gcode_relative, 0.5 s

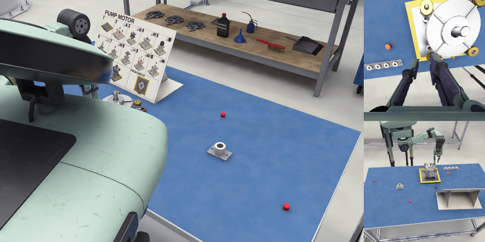R 606 244 183, 0 0 -100, -45 -89 0, 25. Base. Camera -195 -334 796, 76 24 -61, 30 -95 0

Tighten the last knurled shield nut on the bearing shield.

G91 G1 X-3.6 Y-10.4 Z-0.9 A0.2 B-0.1 C-34.4 S34.8
